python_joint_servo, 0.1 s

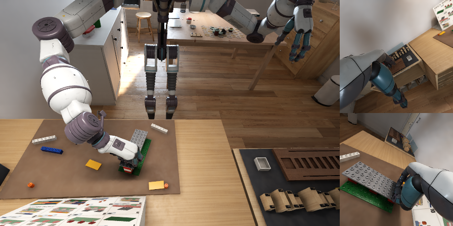R joints 87 37 -89 66 115 -50 -59, 817 -162 79, 1 3 -100, 29 95 3, 0, tips 25 49 130, 28 68 132, 9 53 89. L joints 8 59 45 127 71 -100 14, 453 545 411, 0 0 -100, -100 0 0, 119, tips 21 13 152, 30 -130 154, 6 -130 154. Torso joints 531. Base. Camera 1140 -51 748, -66 9 -74, 6 100 6
right.servo_j([1.516, 0.643, -1.556, 1.151, 2.000, -0.866, -1.032])
right.gripper.move(0.000)
right.move_thumb(0.025, 0.049, 0.130)
right.move_index(0.028, 0.068, 0.132)
right.move_middle(0.009, 0.053, 0.089)
left.servo_j([0.147, 1.037, 0.778, 2.217, 1.233, -1.749, 0.239])
left.gripper.move(0.119)
left.move_thumb(0.021, 0.013, 0.152)
left.move_index(0.030, -0.130, 0.154)
left.move_middle(0.006, -0.130, 0.154)
torso.move(0.531)
base.move(0.000, 0.000, 0.000)

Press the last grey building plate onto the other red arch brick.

right.servo_j([1.510, 0.640, -1.557, 1.142, 1.998, -0.864, -1.043])
right.move_thumb(0.025, 0.050, 0.131)
right.move_index(0.028, 0.067, 0.133)
right.move_middle(0.009, 0.053, 0.085)
left.servo_j([0.152, 1.043, 0.775, 2.216, 1.236, -1.747, 0.244])
torso.move(0.530)
